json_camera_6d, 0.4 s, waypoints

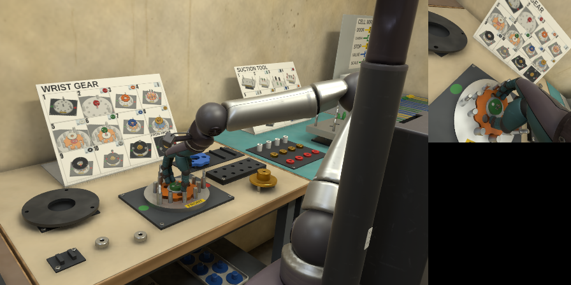R -100 108 981, -5 93 36, -65 -30 69, 45, tips 15 17 124, 23 77 126, 6 77 125, -10 41 64, -22 40 58. Base. Camera 1338, 5 -94 -34
{"arm": {"position": [-0.100, 0.108, 0.981], "rotation": [-0.754, 0.202, -0.625, -0.655, -0.301, 0.693], "gripper": 0.045, "thumb": [0.015, 0.017, 0.124], "index": [0.023, 0.077, 0.126], "middle": [0.006, 0.077, 0.125], "ring": [-0.010, 0.041, 0.064], "little": [-0.022, 0.040, 0.058]}, "base": [0.000, 0.000, 0.000]}

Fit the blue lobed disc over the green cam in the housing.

{"arm": {"position": [-0.099, 0.085, 0.982], "rotation": [-0.728, 0.213, -0.652, -0.684, -0.293, 0.668], "gripper": 0.045, "thumb": [0.015, 0.016, 0.124], "index": [0.024, 0.077, 0.126], "middle": [0.006, 0.077, 0.125], "ring": [-0.010, 0.040, 0.066], "little": [-0.021, 0.040, 0.058]}, "base": [0.000, 0.000, 0.000]}
